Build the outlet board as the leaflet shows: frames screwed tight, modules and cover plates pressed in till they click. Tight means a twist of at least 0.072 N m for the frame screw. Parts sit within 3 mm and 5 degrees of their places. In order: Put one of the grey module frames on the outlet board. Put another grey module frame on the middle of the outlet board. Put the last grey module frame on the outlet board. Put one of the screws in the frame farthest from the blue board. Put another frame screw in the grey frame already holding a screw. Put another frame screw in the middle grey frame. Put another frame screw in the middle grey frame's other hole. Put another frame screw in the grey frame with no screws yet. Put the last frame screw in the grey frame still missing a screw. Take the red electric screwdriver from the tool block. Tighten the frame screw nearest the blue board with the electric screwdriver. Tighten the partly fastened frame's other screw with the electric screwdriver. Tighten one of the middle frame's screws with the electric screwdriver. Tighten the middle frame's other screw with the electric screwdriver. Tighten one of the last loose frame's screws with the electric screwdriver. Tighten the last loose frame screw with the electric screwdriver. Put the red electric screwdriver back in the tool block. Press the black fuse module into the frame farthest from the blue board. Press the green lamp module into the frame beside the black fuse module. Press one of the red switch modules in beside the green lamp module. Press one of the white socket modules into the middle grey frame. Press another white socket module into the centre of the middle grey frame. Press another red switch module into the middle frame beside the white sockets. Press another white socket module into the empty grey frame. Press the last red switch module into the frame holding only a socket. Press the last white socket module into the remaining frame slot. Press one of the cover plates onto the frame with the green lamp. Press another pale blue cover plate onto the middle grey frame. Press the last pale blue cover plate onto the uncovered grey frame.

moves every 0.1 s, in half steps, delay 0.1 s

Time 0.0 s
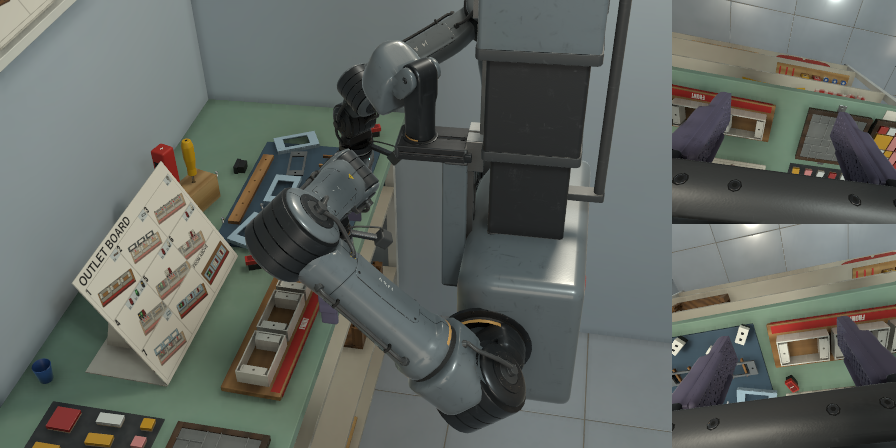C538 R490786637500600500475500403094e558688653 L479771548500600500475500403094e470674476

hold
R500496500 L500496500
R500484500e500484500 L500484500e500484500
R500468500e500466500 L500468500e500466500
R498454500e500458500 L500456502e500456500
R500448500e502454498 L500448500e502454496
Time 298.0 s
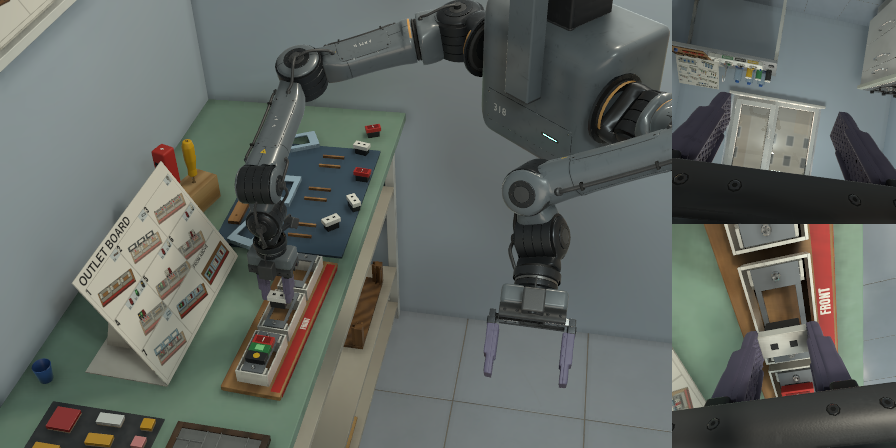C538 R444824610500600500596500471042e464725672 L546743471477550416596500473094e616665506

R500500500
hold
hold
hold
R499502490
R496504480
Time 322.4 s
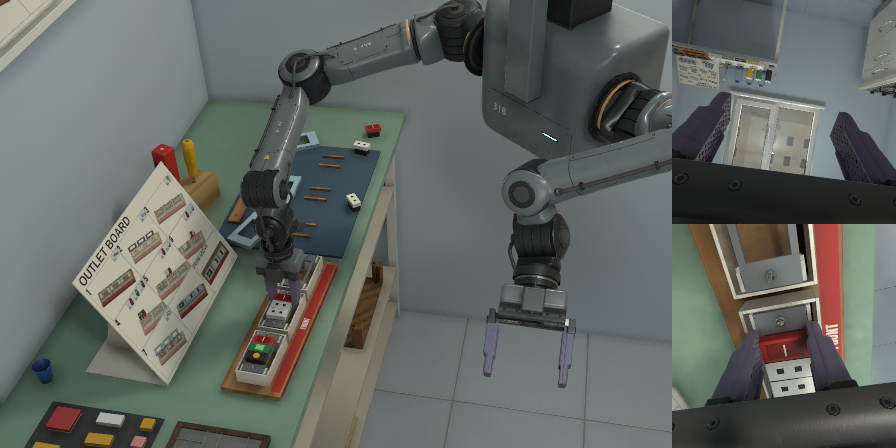C538 R446833617500600500596500471042e465731679 L546743471477550417596500473094e616665506

R500500500
hold
hold
R500500500500500500514
R500500500500500500510
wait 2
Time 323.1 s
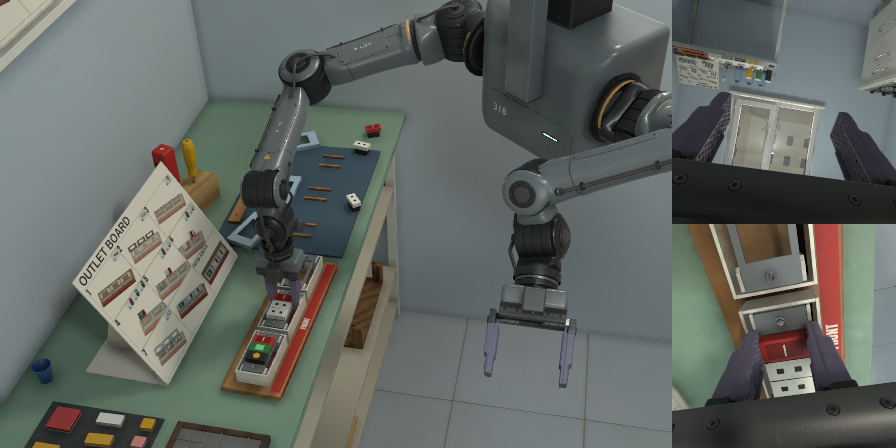C538 R446833617500600500596500471044e465731680 L546743471477550417596500473094e616665506

hold
hold
hold
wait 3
R505482511500502500505
R511466527500506500500
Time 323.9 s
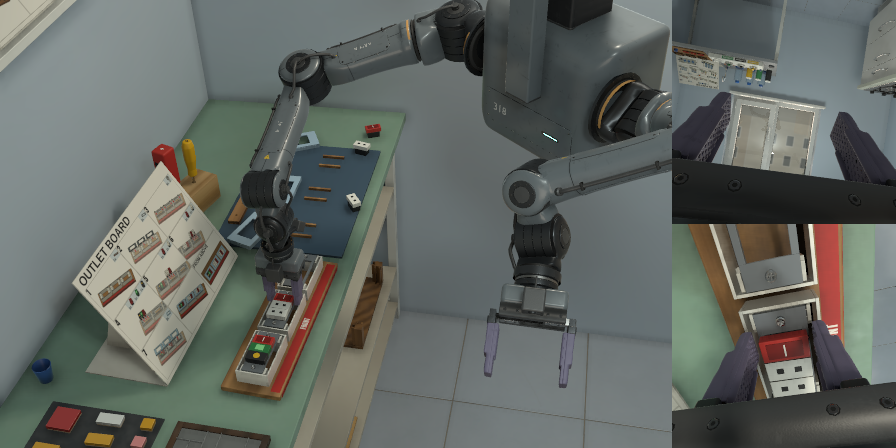C538 R447833617500600501596500471052e465731680 L546743471477550417596500473094e616665506

R522474558500516500500
R536490584500524500500e509490591
R545498599500528500500e516488600
R544500601500528498500e524488603
R543502599500528498500e530488599
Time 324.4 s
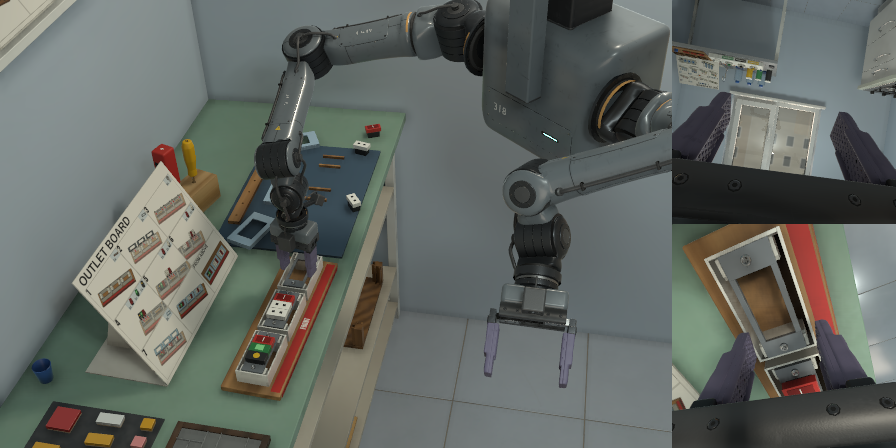C538 R454828635500600500589500455057e467727700 L546743471477550417596500473094e616665506

R541502598500528500500e535486592
R543500599500528500500
R545498599500528500500
R545498597500528498500
R543500597500526498500
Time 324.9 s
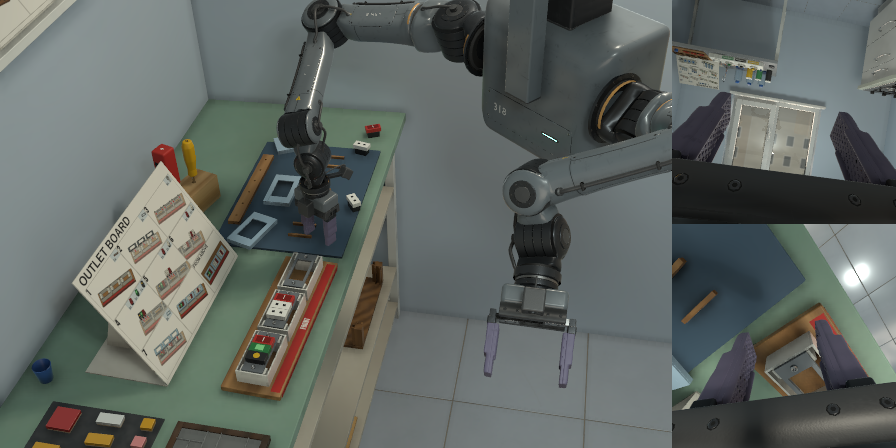C538 R467828665500600500572500430057e478723726 L546743471477550417596500473094e616665506

R542502601500526500500
R544502603500528500500
R544500605500528500500
R542500603500528500500
R539506596500528500500
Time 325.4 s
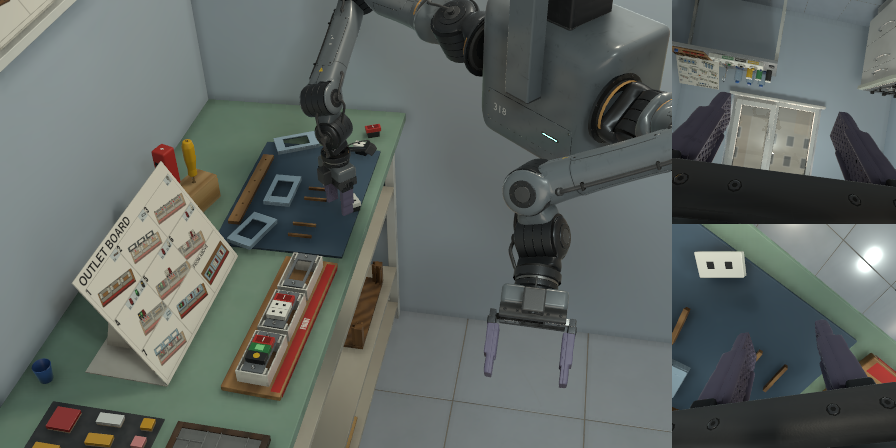C538 R479828694500600500551500414057e496713747 L546743471477550417596500473094e616665506

R534516584500526500500e555470534
R523524556500516500500e530488517
R513528529500506500500
R507520513
hold
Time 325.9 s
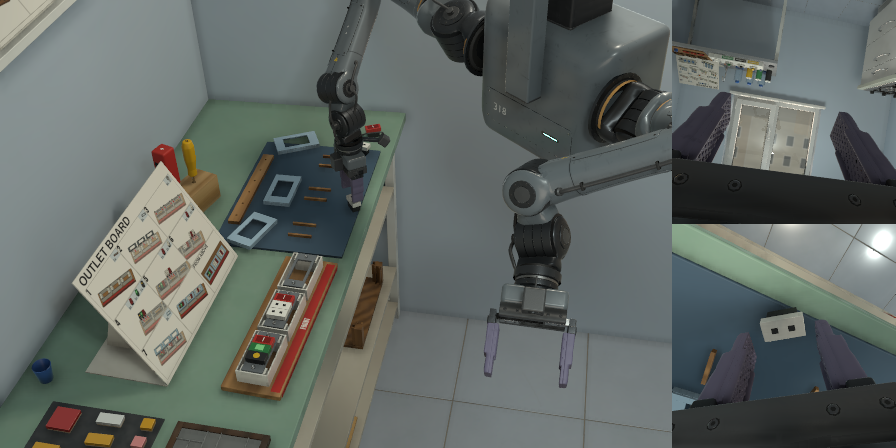C538 R485833710500600500536500407057e508707755 L546743471477550417596500473094e616665506

hold
hold
R500508498
R500518498498498502500
R500520498
R500518498500500500500
